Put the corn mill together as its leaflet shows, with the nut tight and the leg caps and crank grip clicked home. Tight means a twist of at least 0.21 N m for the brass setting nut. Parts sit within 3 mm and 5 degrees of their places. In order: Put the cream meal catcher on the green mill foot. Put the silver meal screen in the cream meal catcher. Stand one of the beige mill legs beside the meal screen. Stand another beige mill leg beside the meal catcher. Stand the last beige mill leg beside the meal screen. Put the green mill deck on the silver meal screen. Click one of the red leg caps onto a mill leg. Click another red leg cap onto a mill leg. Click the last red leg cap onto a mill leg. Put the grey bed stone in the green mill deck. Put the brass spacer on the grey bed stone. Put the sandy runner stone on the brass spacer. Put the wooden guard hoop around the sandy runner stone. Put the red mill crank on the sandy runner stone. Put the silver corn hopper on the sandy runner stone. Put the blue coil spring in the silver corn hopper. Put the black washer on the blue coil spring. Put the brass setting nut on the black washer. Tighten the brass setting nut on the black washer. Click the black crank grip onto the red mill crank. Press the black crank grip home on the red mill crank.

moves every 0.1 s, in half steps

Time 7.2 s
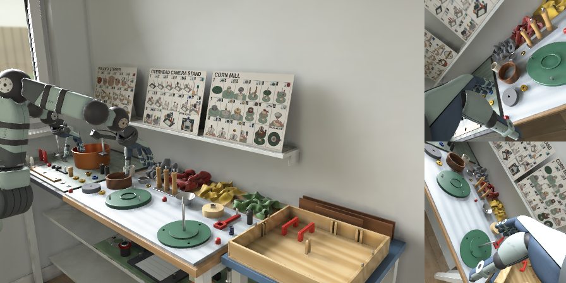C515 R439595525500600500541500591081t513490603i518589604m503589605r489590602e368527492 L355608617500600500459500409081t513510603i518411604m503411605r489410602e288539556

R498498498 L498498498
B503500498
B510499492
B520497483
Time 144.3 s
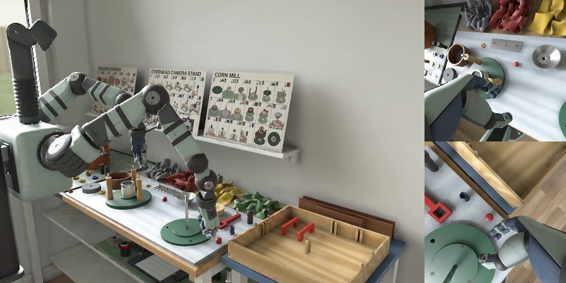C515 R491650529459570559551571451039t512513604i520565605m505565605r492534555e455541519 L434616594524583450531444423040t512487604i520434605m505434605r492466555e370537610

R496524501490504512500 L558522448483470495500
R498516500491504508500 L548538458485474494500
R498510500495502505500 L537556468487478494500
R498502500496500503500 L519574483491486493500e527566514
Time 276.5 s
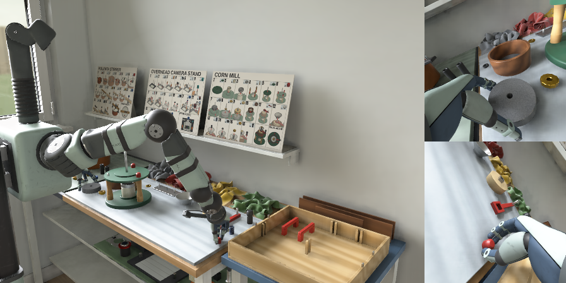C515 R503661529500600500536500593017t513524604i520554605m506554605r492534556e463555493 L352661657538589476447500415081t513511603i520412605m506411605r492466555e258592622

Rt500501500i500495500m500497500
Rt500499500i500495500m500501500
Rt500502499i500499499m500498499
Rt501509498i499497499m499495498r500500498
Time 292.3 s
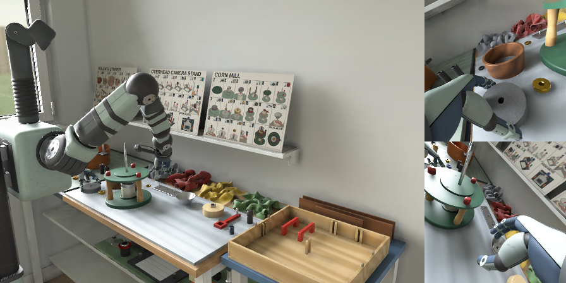C515 R449623585477597506516498599046t512510604i520568605m505568605r492534555e451532504 L356661654539589476447500415081t513511603i520411604m506411605r492466555e261590626

R592516495502514510500t500499500i500501500m500501500
R590516495502514510500t500496500i500504500m500504500
R590516493502516510500t500499500i500501500m500501500
R590516491504516510500t500496500i500504500m500504500
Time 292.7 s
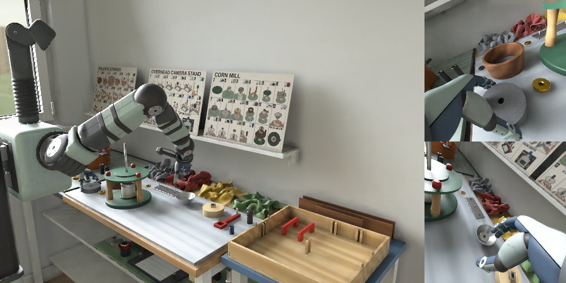C515 R468627585471595510526498596051t512507604i520571605m505571605r492534555e456539503 L356661654539589476447500415081t513511603i520411604m506411605r492466555e261590626

R590516491504514512500t500499500i500501500m500501500
R592516493504514512500t500496500i500504500m500504500
R592516493504516510500t500499500i500501500m500501500
R590518493502516510500t500496500i500504500m500504500
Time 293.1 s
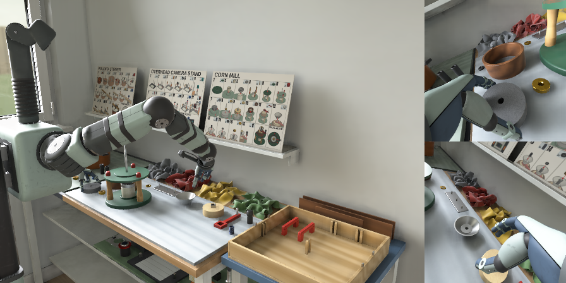C515 R487631584465592515537499593057t512505604i520574605m505574605r492534555e461548504 L356660654538589476447500415081t513511603i520411604m506411605r492466555e261590626

R588520492502514510500t500499500i500501500m500501500
R578532493504512510500t500496500i500504500m500504500
R562546496503512508500t500493500i500506500m500506500
R536556496t500490500i500509500m500510500
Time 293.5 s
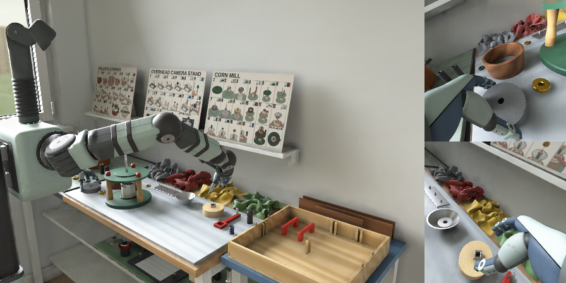C515 R503637583460589520545500589065t512501604i520578605m506578605r492534555e465561508 L356660654538589476447500415081t513511603i520411604m506411605r492466555e261590626

R512558496t501489499i500509500m500511500
R500548498i500508499m500509500
R498536498
R498518500
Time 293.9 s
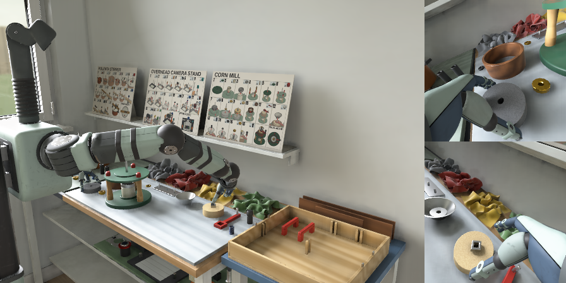C515 R505648583460589521546500589081t513490604i520589604m506589605r492534555e467569511 L356660654538589476447500415081t513511603i520411604m506411605r492466555e261590626

hold
R498498498
hold
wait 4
R496498501
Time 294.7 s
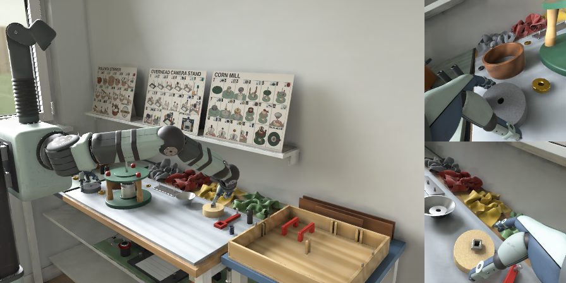C515 R505649583460589521546500589081t513490603i520590604m506590605r492534555e467570511 L356661654538589476447500415081t513511603i520411604m506411605r492466555e261590626

hold
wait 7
Lt499492502i500507501m500502500
Lt499489502i500509501m500505500
Lt500494501i500505501
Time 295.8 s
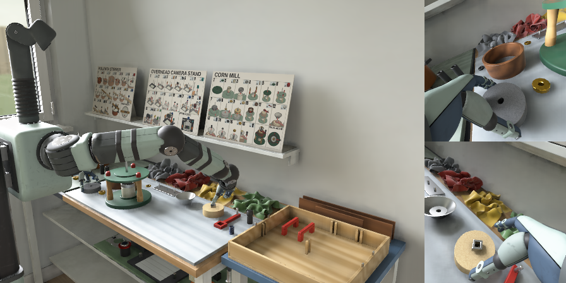C515 R505648583460589521546500589081t513490603i520590604m506590605r492534555e467570511 L356661654538589476447500415081t513508603i520414604m506413605r492466555e261590626

Lt500496501i500502501m500505500
Lt500488503i499508502
Lt501474502i499515502m500511500r500500498
Lt502460500i499521502m499517500
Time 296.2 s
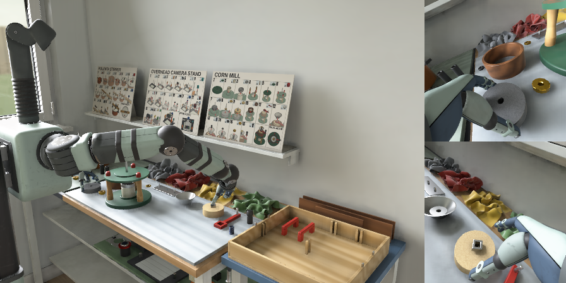C515 R505648583460589521546500589081t513490603i520590604m506590605r492534555e467570511 L356660654538589476447500415079t512507604i520416605m506415605r492466554e261590626

Lt502458499i499522502m499518500r500500497
hold
L500496498i498522501m500518500r500500498
L500488500500502500500r500500498
L500478500
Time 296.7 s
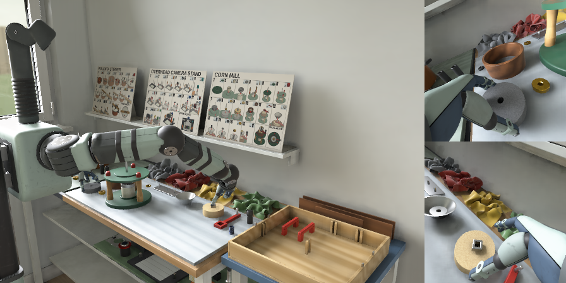C515 R505649583460589521546500589081t513490603i520590604m506590605r492534555e467570511 L356660654538589476447500415078t512505604i521415605m505414605r492466551e261590626

L500466498500504500500t503461498r500500498
L497454496500506500500
L497442496500508500500m500520499r500499498
L498434498500510500500
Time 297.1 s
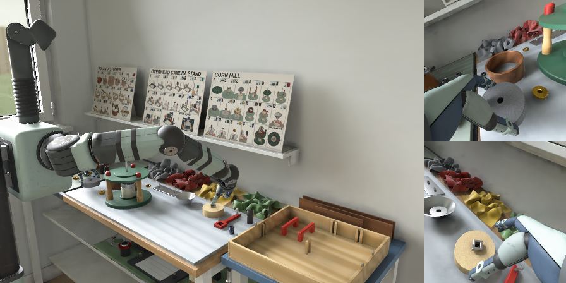C515 R505648583460589521546500589081t513490603i520590604m506590605r492534555e467570511 L356652654537589474444500417078t512505604i521415605m505414605r492466549e259592623

L498422500500512500500
L498416502500512500500r500499498
L504416497500512500500
L511416492500514500500
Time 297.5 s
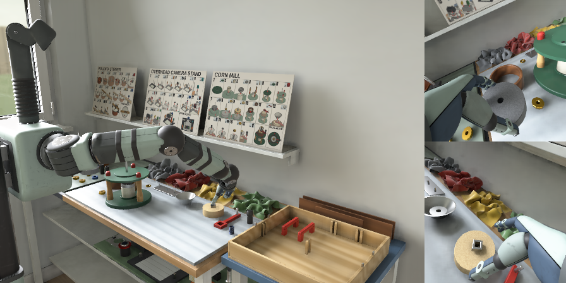C515 R505648583460589521546500589081t513490603i520590604m506590605r492534555e467570511 L356636654535589471437500422078t512505604i521415605m505414605r492465547e259590624

L518418485500518500500
L525422482500522500500
L535426478500526500500
L543428477500528500500
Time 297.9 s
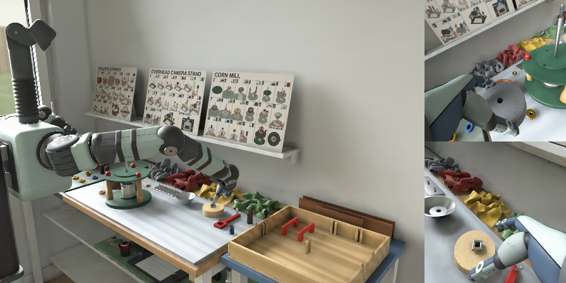C515 R505648583460589521546500589081t513490603i520590604m506590605r492534555e467570511 L361620651530589466426500433077t512505604i521415605m505414605r492464547e264583630

L546430474500530500500
L548432472500530498500
L550432470500528498500
L547432468500528500500
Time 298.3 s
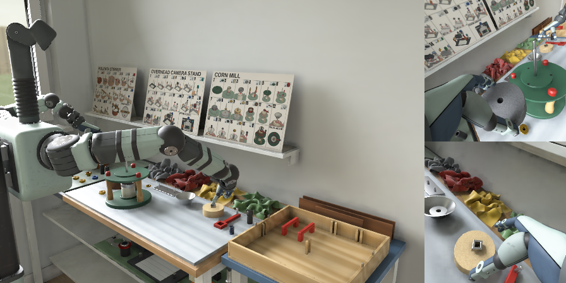C515 R505649583460589521546500589081t513490603i520590604m506590605r492534555e467570511 L371606645523589461414500450077t512505604i521415605m505415605r492464547e272570637

L546434470500528500500
L548436470500528498500
L551442467500530498500i497523502m501519500r500499500
L555448467500528500500
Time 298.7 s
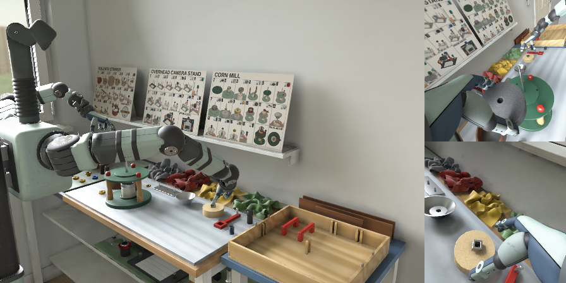C515 R505649583460589521546500589081t513490603i520590604m506590605r492534555e467570511 L381594639514589457405500469077t512505604i520415605m505415605r492464547e283558641

L563460461500526500500
L566474459500524500500
L570486458500522498500
L568494460500520498500
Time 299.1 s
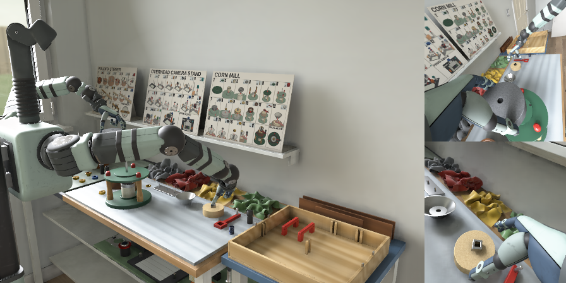C515 R505649583460589521546500589081t513490603i520590604m506590605r492534555e467569511 L395588631506589455401499486077t512505604i520415605m505414605r492463547e297548644

L561498464500518498500
L549504468500514500500
L533514476500510500500
L518522485
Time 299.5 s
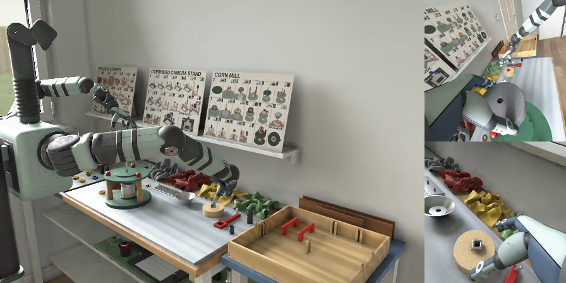C515 R505649583460589521546500589081t513490603i520590604m506590605r492534555e467569511 L406589624501589455400499497077t512505604i520415605m505414605r492463547e310545644

L505522493500502498500
L498518498
L496508501
hold
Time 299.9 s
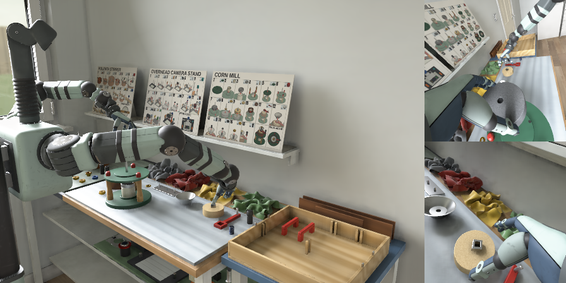C515 R505649583460589521546500589081t513490603i520590604m506590605r492534555e467569511 L407594624501589455400500498077t512505604i520415605m505414605r492463547e311546645

hold
hold
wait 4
Lt503462499m502520500
hold
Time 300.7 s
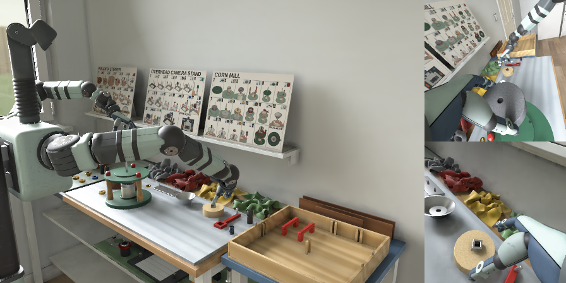C515 R505649583460589521546500589081t513490603i520590604m506590605r492534555e467569511 L407594624501589455400500498078t512505604i520415605m505414606r492463547e311546645

L496498499
hold
L496496501
hold
hold
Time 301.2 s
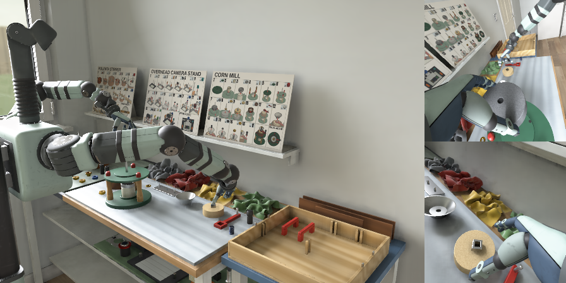C515 R505649583460589521546500589081t513490603i520590604m506590605r492534555e467569511 L407594624501589455400500498078t512505604i520416605m505415606r492463547e311546645

L496498501504500499500
L496498501510500498500
L496500501510500498500
L498502500
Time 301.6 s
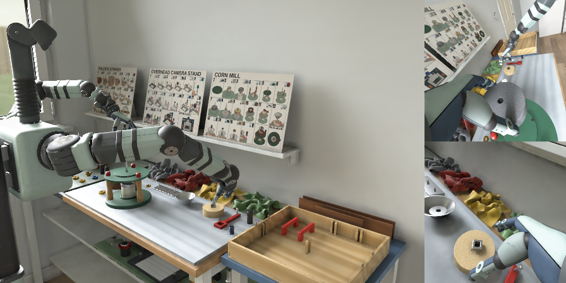C515 R505649583460589521546500589081t513490603i520590604m506590605r492534555e467569511 L407594624502591459400501498078t512505604i520416605m505415606r492463547e310546645

L498504500
L498504500
L498504498
L496504499
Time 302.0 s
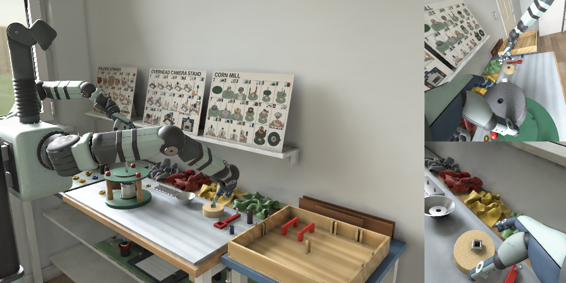C515 R505649583460589521546500589081t513490603i520590604m506590605r492534555e467569511 L407595625501591459400501498078t512505604i520416605m505415606r492463547e311546645

L496506499
L498508498e505512507
L498508498
L498508498
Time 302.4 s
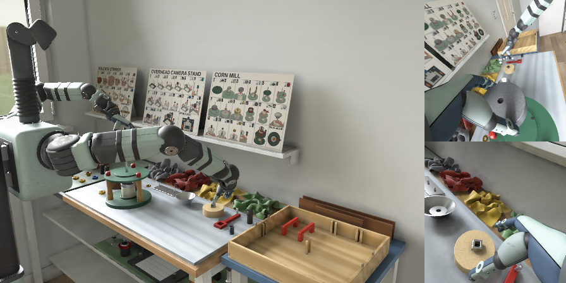C515 R505649583460589521546500589081t513490603i520590604m506590605r492534555e467569511 L407597624501591459400501498078t512505604i520416605m505415606r492463547e311548646

L498510498
L498510498
L496510499
L496508499
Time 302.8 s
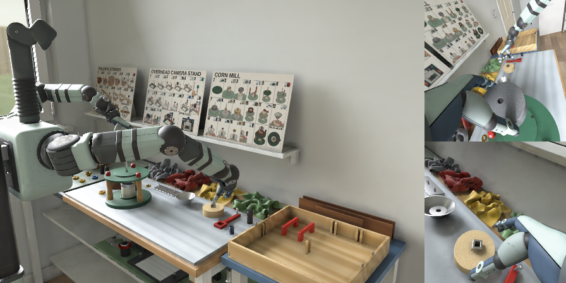C515 R505649583460589521546500589081t513490603i520590604m506590605r492534555e467569511 L407600624501591459400501498078t512505604i520416605m505415606r492463547e311549646

L498506498
L498500498
hold
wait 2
L498500498
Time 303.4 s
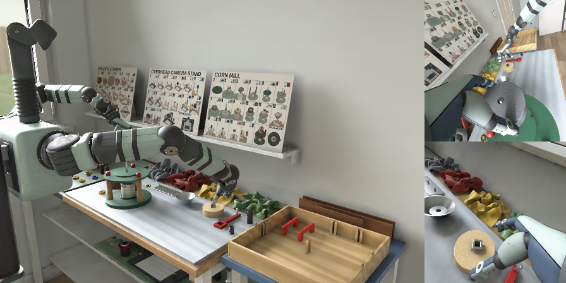C515 R505649583460589521546500589081t513490603i520590604m506590605r492534555e467569511 L407601624501591459400501498078t512505604i520416605m505415606r492463547e311549647

L496506499
L496508499
L498508498
L498508498
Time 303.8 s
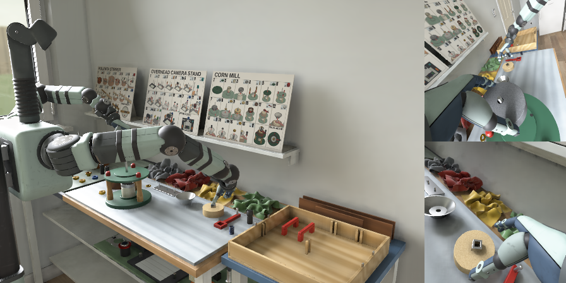C515 R505649583460589521546500589081t513490603i520590604m506590605r492534555e467569511 L407603624502591459400501498078t512505604i520416605m505415606r492463547e311550647

L498508498
L498508500
L496510501
L496510501
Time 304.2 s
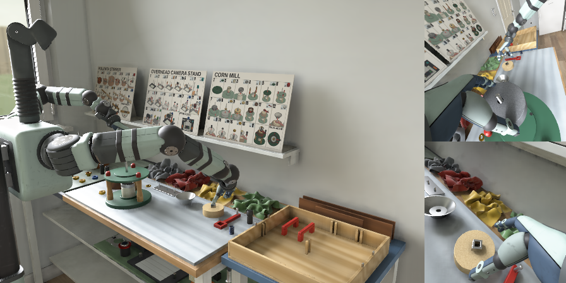C515 R505649583460589521546500589081t513490603i520590604m506590605r492534555e467569511 L407605624501591459400501498078t512505604i520416605m505415606r492463547e311551647

L498510498
L498508498
L498508498
L498508500
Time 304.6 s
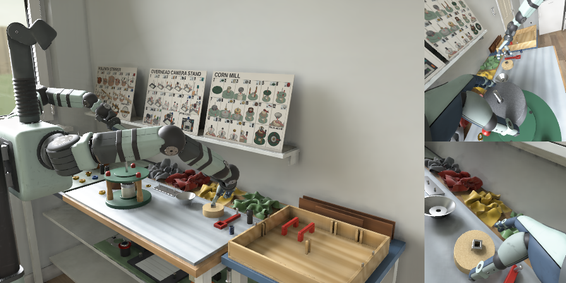C515 R505649583460589521546500589081t513490603i520590604m506590605r492534555e467569511 L407608624501591459400501498078t512505604i520416605m505415606r492463547e312552648

L498510500
L498510500
L498510498
L498510498
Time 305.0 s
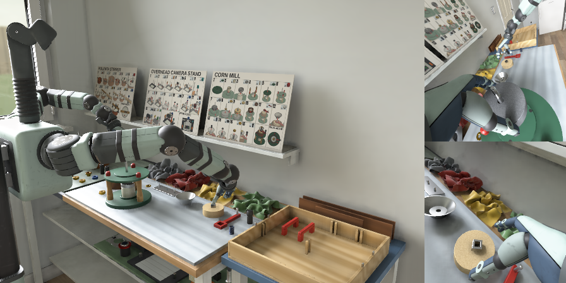C515 R505649583460589521546500589081t513490603i520590604m506590605r492534555e467569511 L407611624501591459400501498078t512506604i520416605m505415606r492463547e312553648

L496510499
L496510499
L498508498t503461499i497522501
L498508498
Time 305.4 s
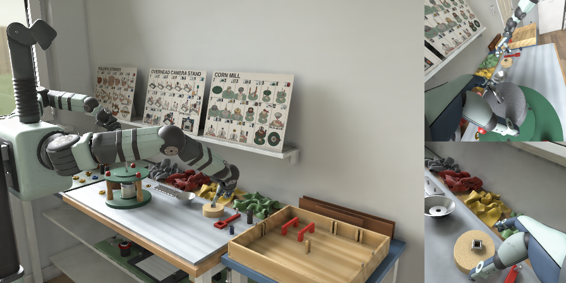C515 R505649583460589521546500589081t513490603i520590604m506590605r492534555e467569511 L407613624501591459400501498078t512506604i520416605m505415606r492463547e312554649

L498508498
L498508498
L498508498
L498510498
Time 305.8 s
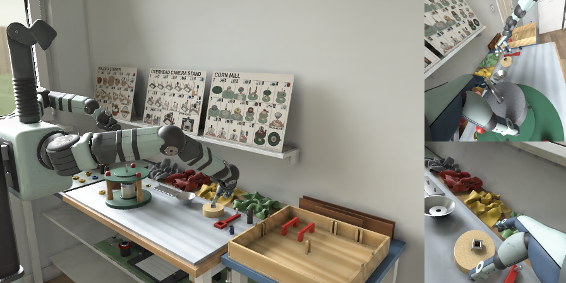C515 R505649583460589521546500589081t513490603i520590604m506590605r492534555e467569511 L407616624501591459400501498078t513506604i520416605m505415606r492463547e313555649

L496510499
L498508498
L498508498
L498508498
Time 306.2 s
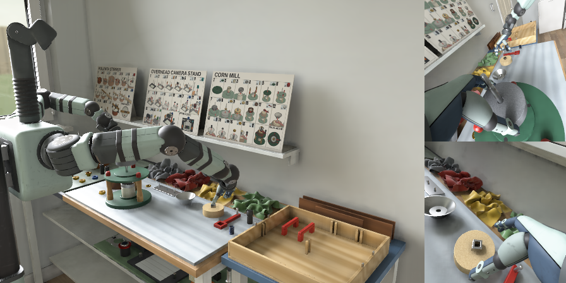C515 R505649583460589521546500589081t513490603i520590604m506590605r492534555e467569511 L407618624501591459400501498078t513506604i520416605m505415606r492463547e313556649

L495508497
L495510497
L496510499
L496510499
